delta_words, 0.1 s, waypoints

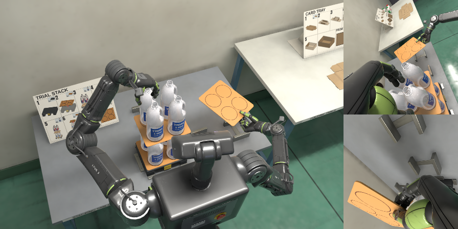R 420 1388 1093, -72 -25 65, -22 97 13, 0, tips 15 39 124, 24 52 125, 6 53 124, -10 43 56, -22 42 51. L -59 1014 864, 1 100 -1, -78 0 -62, 52, tips 15 -13 124, 23 -80 125, 6 -80 125, -10 -40 66, -21 -40 59. Base. Camera 1684, 3 79 61, 100 -4 0

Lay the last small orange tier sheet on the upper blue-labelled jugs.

R left 30 up 40 tipaway 1 ccw 7 tipleft 3t502517493i498492497m499494497r500500500l501499501 L right 2 up 4 near 14 tipaway 1 tipleft 1 open 1t500500500i501500500m500499500r500501499l499500500 B500500500
